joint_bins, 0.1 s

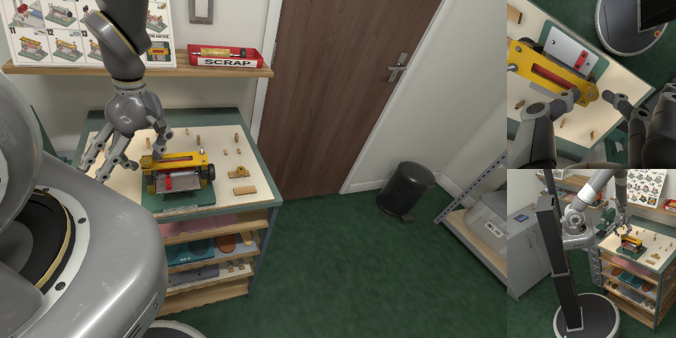R joints -3 38 33 130 -60 30 -92, 391 214 955, 0 0 -100, -96 29 0, 38, tips 0 -32 176, 30 123 158, 0 29 178, -30 125 157. Torso joints 909. Base. Camera 65 -191 1374, 70 26 -66, 45 -88 13

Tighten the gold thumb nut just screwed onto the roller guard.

135 131 135 128 121 134 89 63 128 128 128 128 128 128 128 128 128 128 128 128 128 128 128 128
